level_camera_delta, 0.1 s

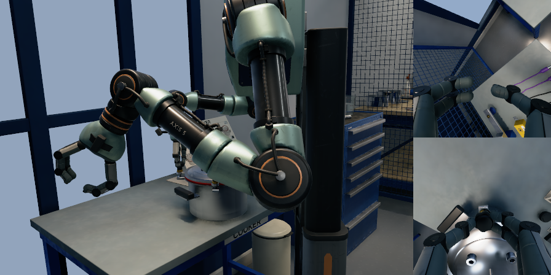R -118 363 1319, 0 100 0, 13 0 99, 21, tips 0 -18 145, 12 20 146, -12 21 147. L -274 236 706, -58 81 4, 81 58 -6, 25, tips 0 22 130, 12 -20 131, -12 -20 130. Base. Camera 556, -1 20 98, 100 4 0

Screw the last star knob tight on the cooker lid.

R499504501500513500485t500508497i500491498m500490498 L499500501t500501500i500500500m500500500 B500500500
